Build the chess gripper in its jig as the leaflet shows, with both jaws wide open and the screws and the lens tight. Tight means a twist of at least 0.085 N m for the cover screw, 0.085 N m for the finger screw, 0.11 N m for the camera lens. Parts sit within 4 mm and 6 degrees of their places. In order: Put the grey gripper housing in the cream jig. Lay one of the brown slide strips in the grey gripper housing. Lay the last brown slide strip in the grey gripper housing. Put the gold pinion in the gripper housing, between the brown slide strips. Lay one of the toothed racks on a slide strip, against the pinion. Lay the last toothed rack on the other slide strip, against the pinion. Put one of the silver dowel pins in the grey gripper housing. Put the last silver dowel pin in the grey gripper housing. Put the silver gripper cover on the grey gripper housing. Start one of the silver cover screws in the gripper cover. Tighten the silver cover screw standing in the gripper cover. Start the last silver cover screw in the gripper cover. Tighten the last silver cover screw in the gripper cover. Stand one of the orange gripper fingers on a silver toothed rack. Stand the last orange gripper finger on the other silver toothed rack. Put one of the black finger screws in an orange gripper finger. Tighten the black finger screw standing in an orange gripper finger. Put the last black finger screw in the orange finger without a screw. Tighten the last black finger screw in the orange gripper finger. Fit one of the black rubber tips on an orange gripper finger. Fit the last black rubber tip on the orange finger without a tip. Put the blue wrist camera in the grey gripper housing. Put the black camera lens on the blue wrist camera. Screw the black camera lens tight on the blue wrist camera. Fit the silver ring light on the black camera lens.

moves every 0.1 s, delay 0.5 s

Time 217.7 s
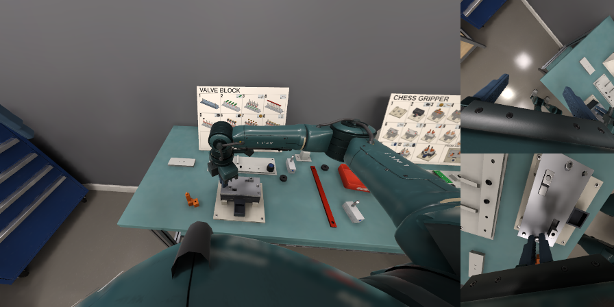C545 R495617330498600501551502414009e568558319 L382547303487596523587500549110e376500217 E490545

R500500499500559500500
R500500499500558500500
R500500499500547500500
R500500500500534500500
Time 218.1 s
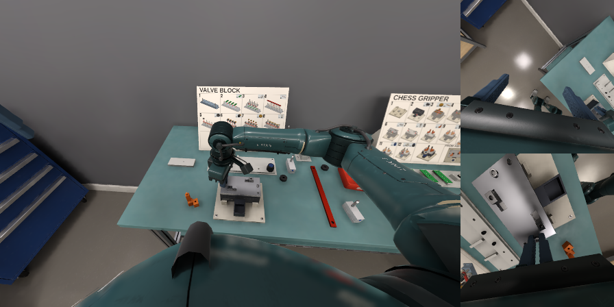C545 R495617328500600502466502406009e568562318 L382547303487596523587500549110e376500217 E490545

R500500500500519500500
hold
hold
hold
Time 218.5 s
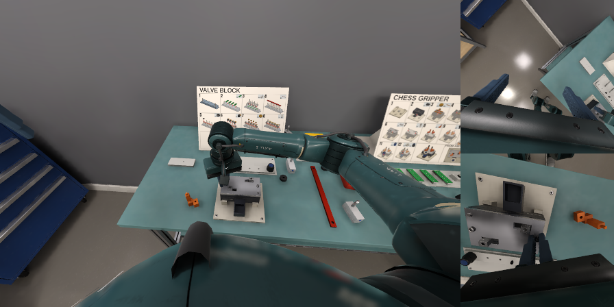C545 R495617327501600501406502466009e568566317 L382547303487596523587500549110e376500217 E490545

R500500500500506500500
R500500500500513500500
R500500500500521500500
R500500499500525500500
